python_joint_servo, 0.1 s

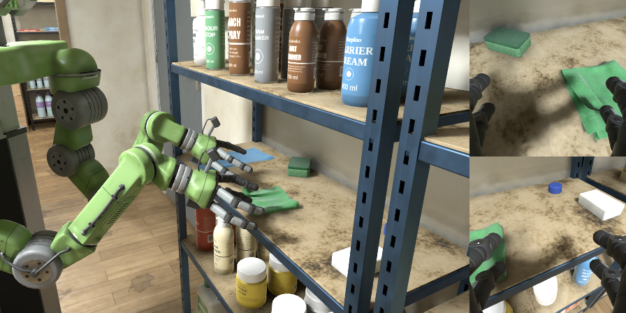R joints -26 -2 49 92 149 86 -111, 628 45 69, 86 31 -39, 34 -94 0, 99, tips 18 -58 147, 18 57 147, -18 57 147, -18 -58 147. L joints -2 -21 54 116 123 109 -112, 536 274 67, 81 34 -47, 38 -92 0, 125, tips 18 71 147, 18 -70 147, -18 -70 147, -18 71 147. Torso joints 475. Camera 818 -678 452, -28 90 -34, 95 30 0
right.servo_j([-0.461, -0.042, 0.850, 1.614, 2.598, 1.493, -1.929])
right.gripper.move(0.099)
right.move_thumb(0.018, -0.058, 0.147)
right.move_index(0.018, 0.057, 0.147)
right.move_middle(-0.018, 0.057, 0.147)
right.move_ring(-0.018, -0.058, 0.147)
left.servo_j([-0.039, -0.366, 0.946, 2.020, 2.152, 1.895, -1.962])
left.gripper.move(0.125)
left.move_thumb(0.018, 0.071, 0.147)
left.move_index(0.018, -0.070, 0.147)
left.move_middle(-0.018, -0.070, 0.147)
left.move_ring(-0.018, 0.071, 0.147)
torso.move(0.475)

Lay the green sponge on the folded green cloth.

right.servo_j([-0.462, -0.042, 0.851, 1.614, 2.597, 1.493, -1.929])
right.move_thumb(0.018, -0.057, 0.147)
left.servo_j([0.044, -0.388, 0.939, 2.056, 2.247, 1.881, -2.005])
left.move_thumb(0.018, 0.070, 0.147)
